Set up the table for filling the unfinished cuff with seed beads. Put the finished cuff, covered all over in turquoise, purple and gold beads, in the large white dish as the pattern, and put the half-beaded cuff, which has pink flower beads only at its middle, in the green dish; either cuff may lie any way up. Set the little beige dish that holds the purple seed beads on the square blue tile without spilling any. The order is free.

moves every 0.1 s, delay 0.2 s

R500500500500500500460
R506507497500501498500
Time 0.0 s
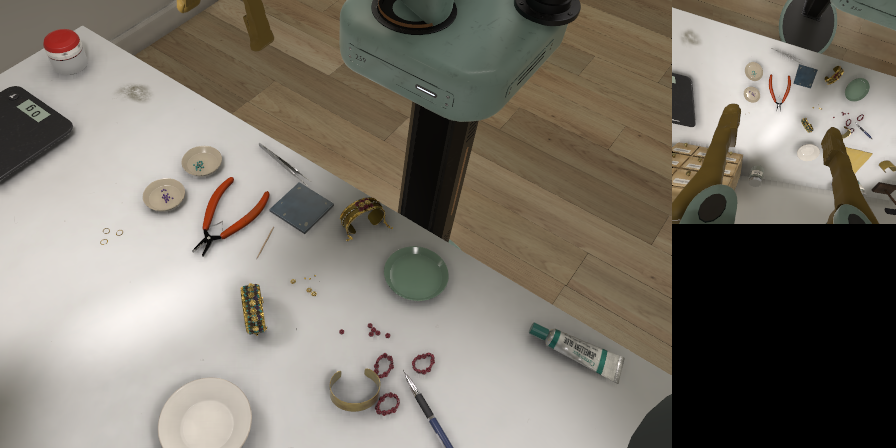C553 R468613406500600500579500438100e512553433

R514518492500502496500
R523529488500504494500
R530537485500506493500
R533541485501507492500
R534543486502508491500
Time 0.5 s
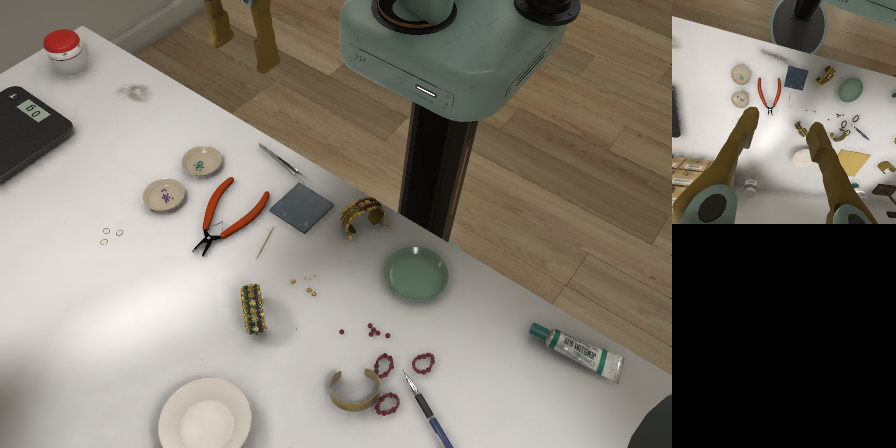C553 R477624402507600501575495434060e512553431

R534544487503509491500
R533545489504510492500
R532545490506511493500
R532546492507511493500
R529545493508511494500
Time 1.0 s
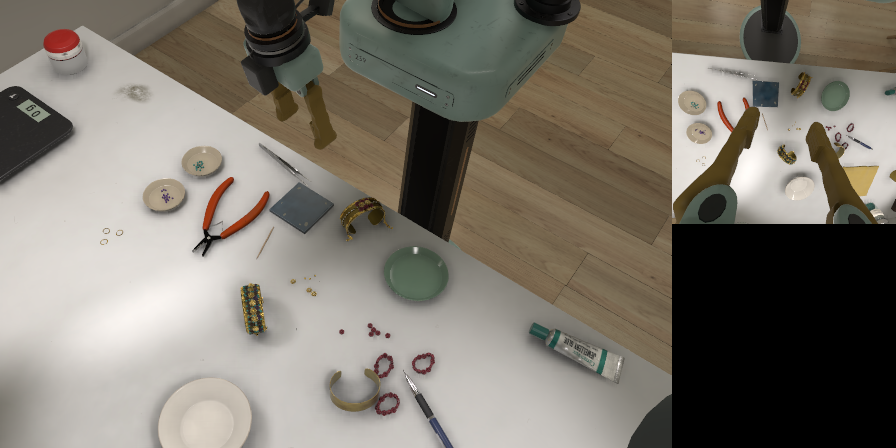C553 R494648395522597506562491422060e508558421

R526543495508511496500
R520536496507509498500
R514527498505507499500
R507516499503504499500
R503507500
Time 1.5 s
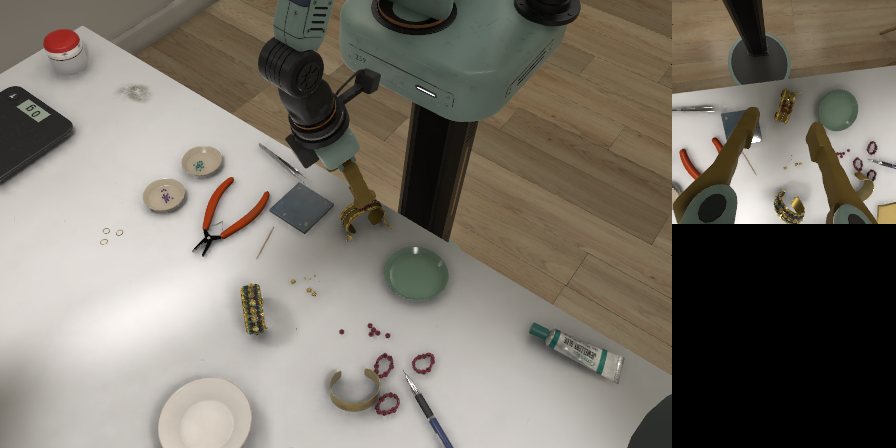C553 R507668393530594516548500412060e504570407

hold
hold
R500501500
R501510500500501500500
R503520501
R504527502500501500500
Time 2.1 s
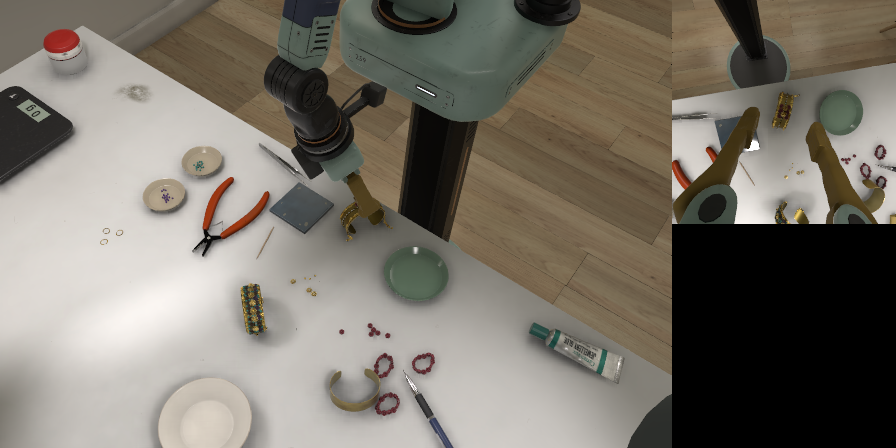C553 R508670393531594516546500411060e503572405

R504528502
R503523502
R502516502499501501500
R501508501
hold
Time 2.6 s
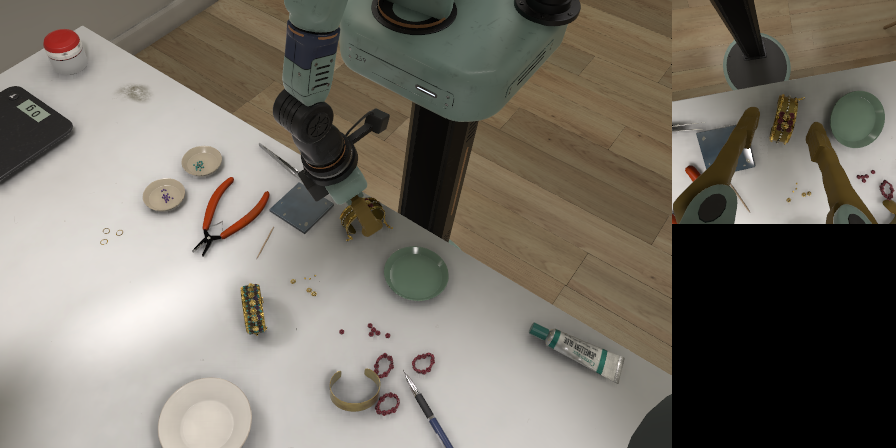C553 R510683394531594516545500411060e501581400

R500500500
R500500500500500500460
R500500500500500500460
R500500500500500500460
R500500500500500500460
R500500500500500500464
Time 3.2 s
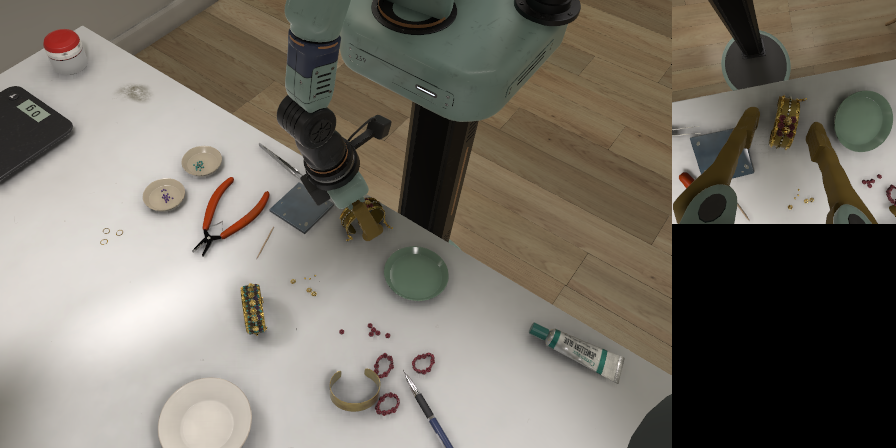C553 R510685394530594515544500410048e501581400

hold
hold
hold
hold
hold
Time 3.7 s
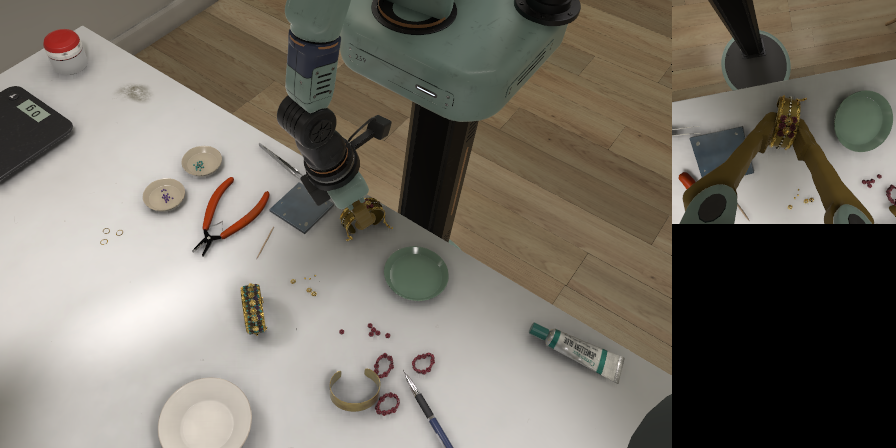C553 R510685394530594515544500410015e501581400

R500490501
R501480499
R508474490500504500500
R517475480501509499500
R525482469500513499500
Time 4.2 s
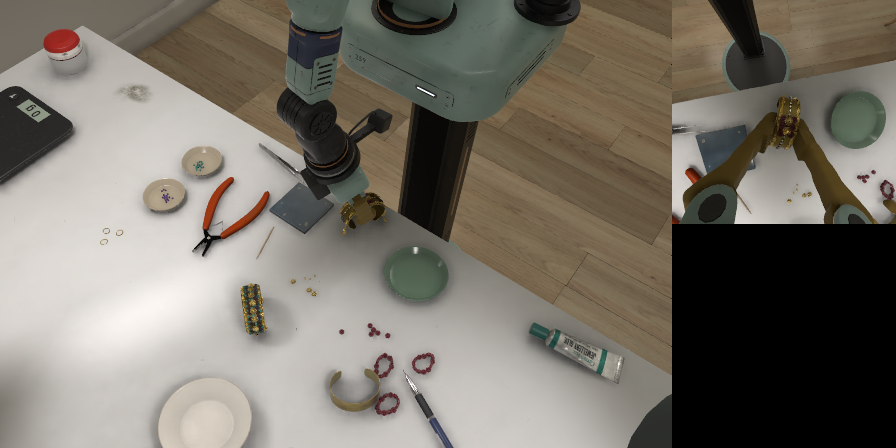C553 R510679393530594515544500410015e504576402

R530491462500516499500
R529499462499516499500
R525503466499514499500
R518507475499511499500
R512509484499507499500
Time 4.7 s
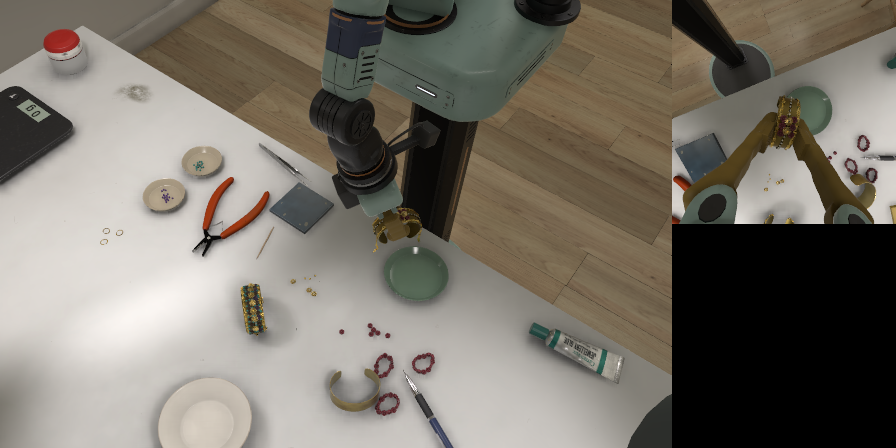C553 R523674377532594508522501402015e513576398

R505507492499504499500
hold
hold
hold
hold
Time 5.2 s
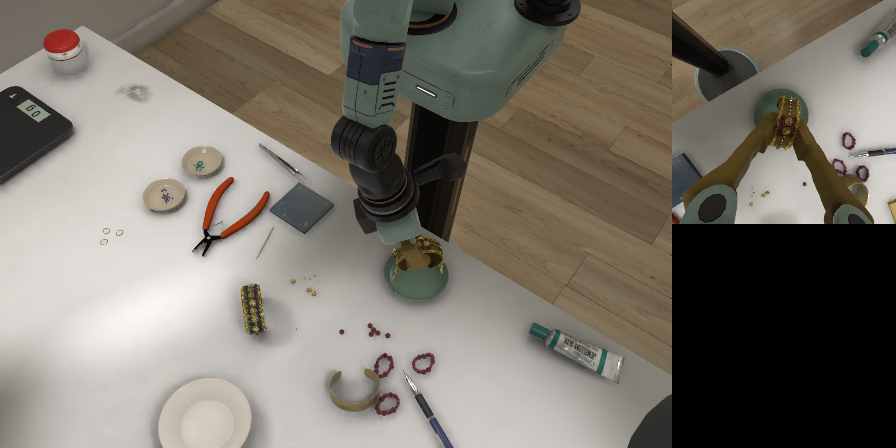C553 R527676371534594505513500401015e515579396

hold
hold
hold
hold
R500507500
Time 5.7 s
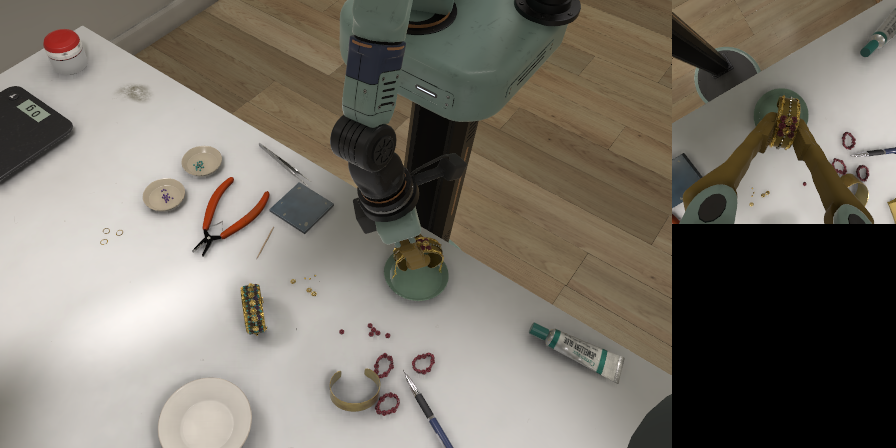C553 R527676371534594505513500401015e515579396

R500513500
R500516500
R500514500
R500510500
R500506500499500500535
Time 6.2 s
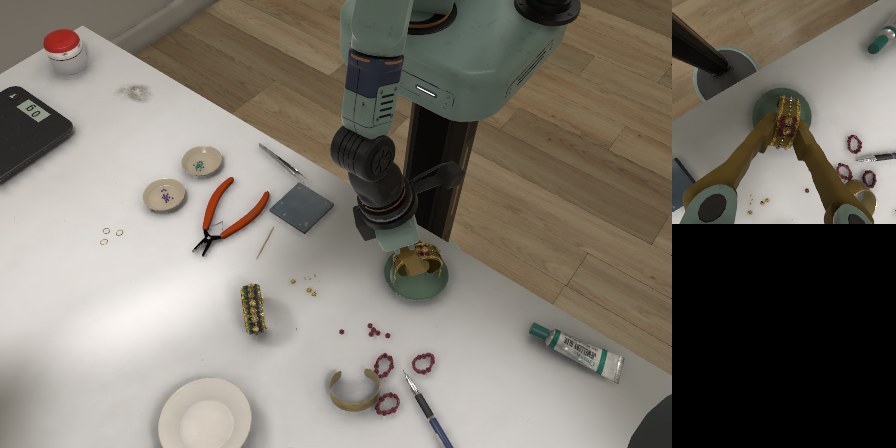C553 R527682371534594505513501401015e514583394

hold
hold
hold
hold
hold
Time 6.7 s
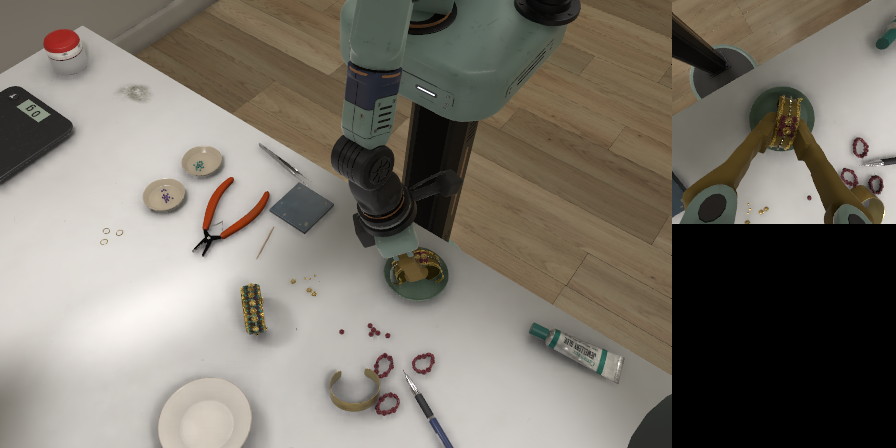C553 R528684371534594504513500401016e514584393

hold
hold
hold
hold
hold
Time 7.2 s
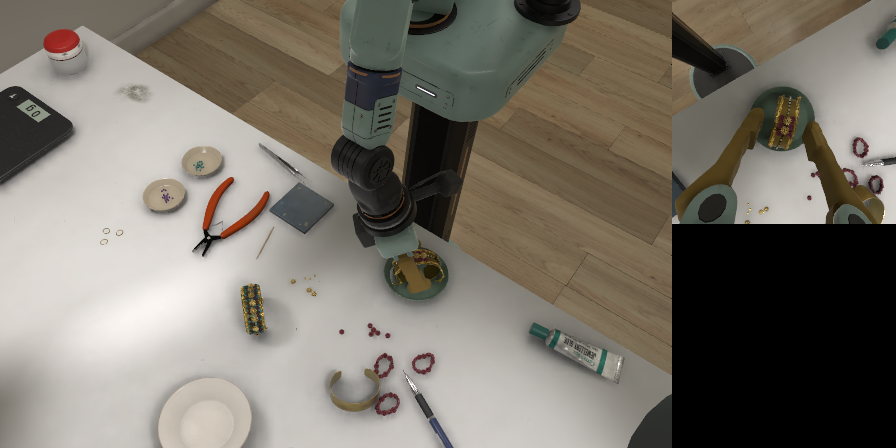C553 R528684371534594504513500401050e514584393

hold
hold
hold
hold
hold
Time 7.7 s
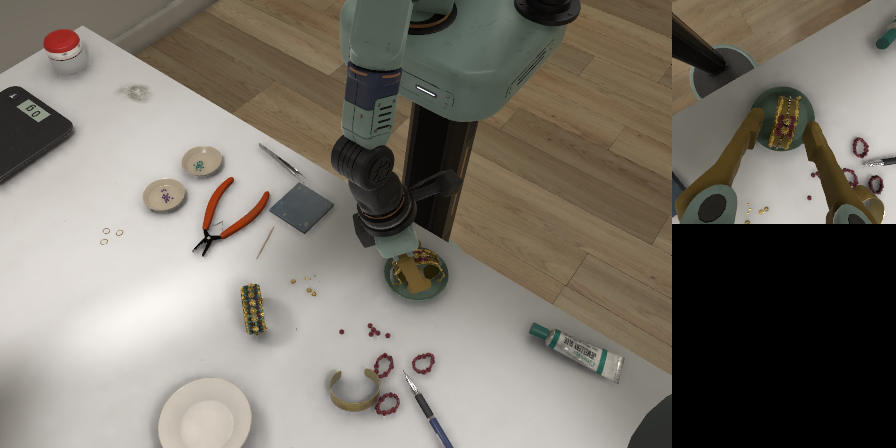C553 R528684371534594504513500401050e514584393

hold
hold
R500485500
R499471501500501500532
R493466505500506499500
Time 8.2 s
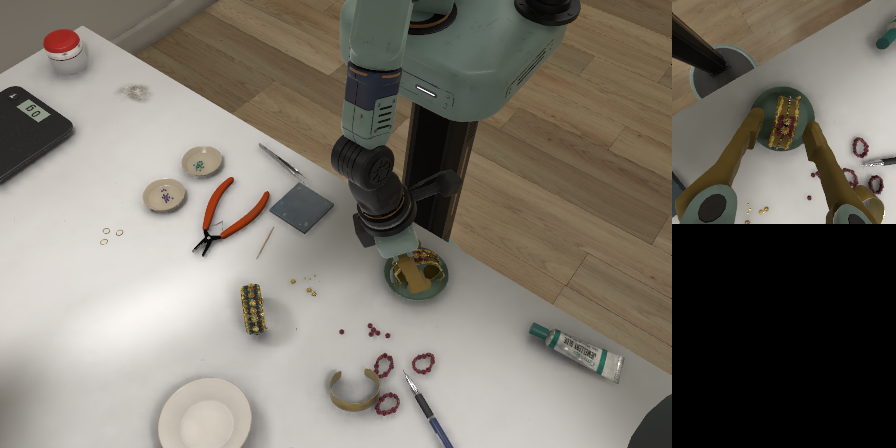C553 R528683371534594504513500401050e514583394

R487470511500512498500
R480480513500516497500
R477491515500518497500
R475498515500519496500
R474500514500519496500
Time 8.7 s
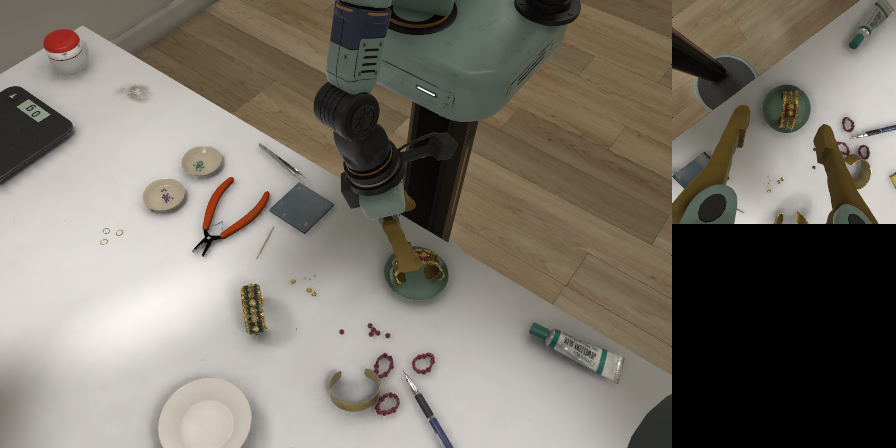C553 R521669375537593497495499400082e509571403

R472500514500520497500
R471500514499520497500
R469500513499519497500
R468501513499519497500
R466501513499520497500
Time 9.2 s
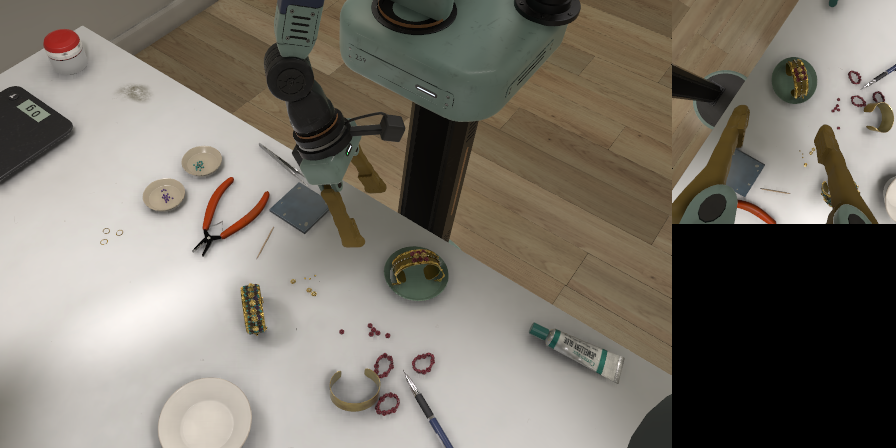C553 R507669382540590481461498408082e498570411

R465500513498520497500
R462500513498519498500
R461500514498519498500
R459501514498520498500
R458501514498520497500
